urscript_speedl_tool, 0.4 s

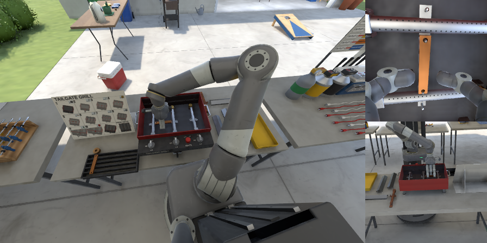R -132 660 472, -4 99 15, -12 -15 98, 30, tips 0 -28 158, 30 122 159, 0 26 161, -30 124 157. Base. Head -15 55. Camera 774, 0 82 57, 100 0 0

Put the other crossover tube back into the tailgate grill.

speedl(in_tool([0.007, 0.012, -0.090, 0.01, -0.01, -0.09]), a=5)
rq_move(205)
set_thumb([0.000, 0.000, 0.000])
set_index([0.000, 0.000, 0.000])
set_middle([0.000, 0.000, 0.000])
set_ring([0.000, 0.000, 0.000])
set_base([0.000, 0.000, 0.000])
set_head([0.00, 0.00])
